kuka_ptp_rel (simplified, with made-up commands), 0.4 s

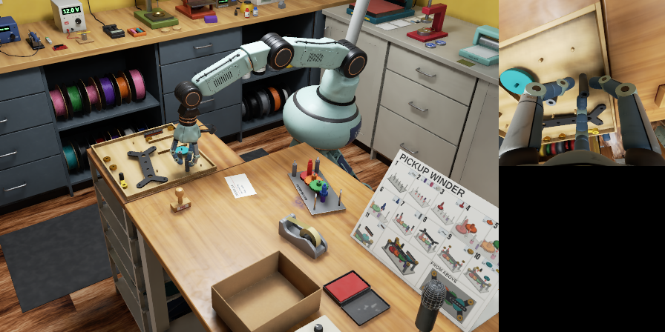R joints 120 72 44 10 64 -46, -389 -626 848, -4 -8 -100, 22 -97 7, 27, tips 0 -21 146, 18 11 146, -18 11 146. Torso joints 233. Base. Camera 481 -1831 1824, -38 74 -56, 89 46 1

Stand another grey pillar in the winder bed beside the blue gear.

PTP_REL {A1 -0.14, A2 0.08, A3 0.57, A4 0.05, A5 -0.66, A6 0.02}
GRIP(26.9)
